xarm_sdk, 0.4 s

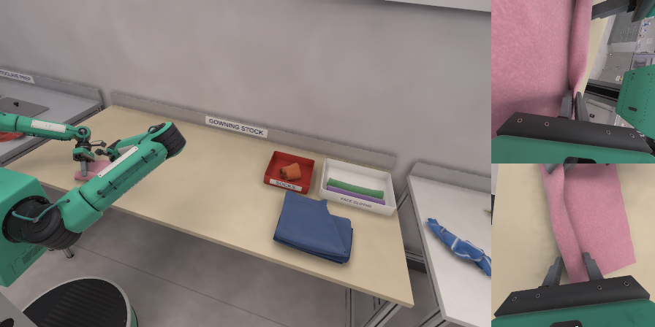R 533 -55 25, 16 31 -94, 93 27 25, 42. L 484 103 27, -67 -46 -59, -59 -17 79, 7. Base. Camera -225 -852 901, 76 18 -62, 28 -96 7
right.set_servo_cartesian([533.5, -55.1, 24.9, 165.3, -14.4, 110.0])
right.set_gripper_position(328)
left.set_servo_cartesian([484.4, 103.4, 26.5, 126.6, -9.0, -62.3])
left.set_gripper_position(54)
base.move(0.0, 0.0, 0.0)

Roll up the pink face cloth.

right.set_servo_cartesian([534.0, -54.5, 21.2, 165.4, -14.4, 110.0])
right.set_gripper_position(235)
left.set_servo_cartesian([484.2, 103.5, 26.6, 126.5, -9.0, -62.3])
left.set_gripper_position(53)
